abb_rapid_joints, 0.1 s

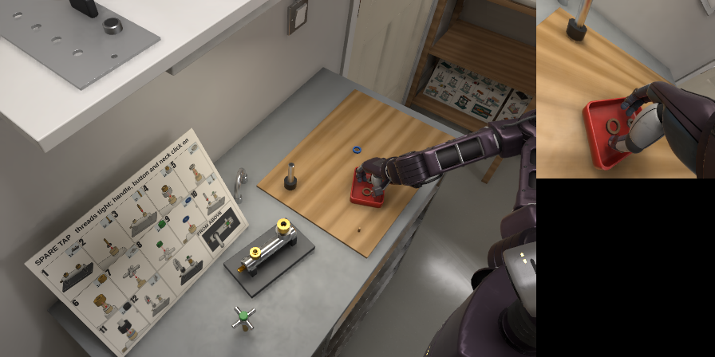R joints 108 80 -127 129 -140 68 -91, 423 -321 40, 0 0 -100, 91 -42 0, 42, tips 13 11 104, 20 68 105, 6 64 105, -8 35 53, -18 34 48. Torso joints 692. Base. Camera 193 365 965, 39 -47 -79, -78 -63 -1
MoveAbsJ [107.5,79.8,-126.9,129.5,-139.7,67.6,-91.4], vmax, fine, tool0;
g_MoveTo 42.2;
Set_thumb [12.5,11.2,104.2];
Set_index [19.6,67.7,104.9];
Set_middle [5.6,64.3,105.4];
Set_ring [-8.3,34.7,52.8];
Set_little [-18.3,33.9,47.5];
Set_torso [692.1];
Set_base [0.0,0.0,0.0];

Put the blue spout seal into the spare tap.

MoveAbsJ [110.0,79.3,-124.5,126.5,-134.4,68.7,-94.9], vmax, fine, tool0;
g_MoveTo 36.9;
Set_thumb [12.5,15.2,104.2];
Set_index [20.1,64.3,105.1];
Set_middle [5.6,64.1,105.4];
Set_ring [-8.3,34.7,54.8];
Set_little [-18.2,34.0,47.9];
